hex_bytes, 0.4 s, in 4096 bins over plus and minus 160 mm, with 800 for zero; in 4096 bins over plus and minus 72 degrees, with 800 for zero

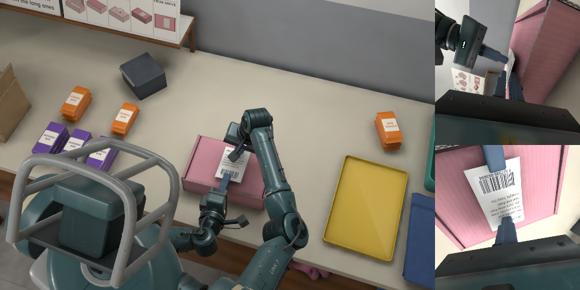R 24 1215 795, -22 96 18, -93 -26 27, 0. L -10 1215 701, 28 14 95, -4 99 -13, 8. Base. Camera 1305, -2 83 56, 100 3 0

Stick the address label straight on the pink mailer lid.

8007FF806800800800FFF79A7B16FB805835806EB0800800800
